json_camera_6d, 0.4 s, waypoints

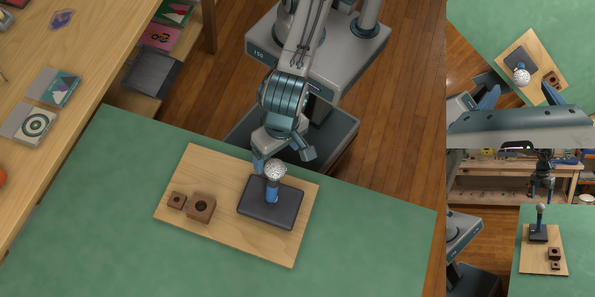R 115 16 1024, 3 49 87, -82 52 -26, 87. Camera 1172, -3 -49 -87
{"arm": {"position": [0.115, 0.016, 1.024], "rotation": [0.578, 0.700, -0.419, -0.815, 0.517, -0.261], "gripper": 0.087}}

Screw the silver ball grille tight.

{"arm": {"position": [0.130, -0.052, 1.020], "rotation": [0.580, 0.699, -0.418, -0.814, 0.519, -0.260], "gripper": 0.108}}
